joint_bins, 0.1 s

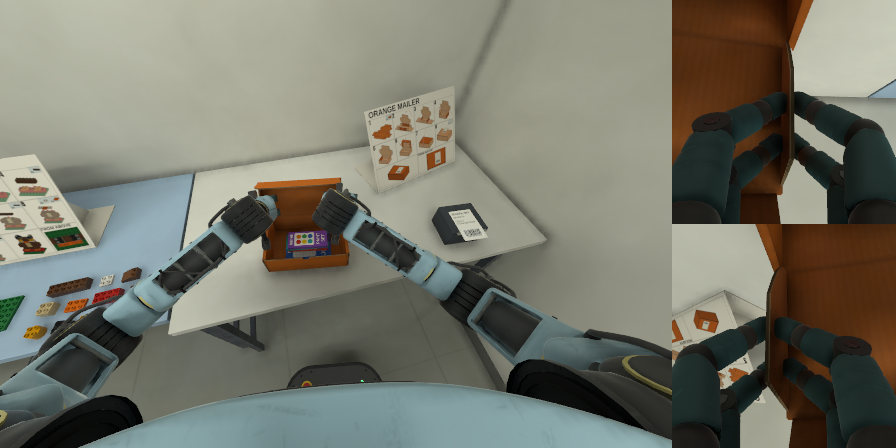R joints 34 12 -54 104 -7 -93 -28, 549 -46 181, 72 -11 -69, 16 99 1, 0, tips 19 -13 130, 19 -1 128, -19 5 130, -19 -8 131. L joints 29 34 -47 118 4 -87 -27, 546 168 180, 73 13 -68, -19 98 -1, 0, tips 19 9 130, 19 -3 129, -19 -6 130, -19 7 130. Torso joints 763. Base. Head -4 54. Camera 129 -4 654, 59 -4 -81, -7 -100 0

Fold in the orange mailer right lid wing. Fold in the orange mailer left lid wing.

119 137 115 132 101 140 145 0 128 128 128 128 128 128 128 128 128 128 128 128 115 135 120 131 96 142 145 0 128 128 128 128 128 128 128 128 128 128 128 128 128 128 128 128 128 128
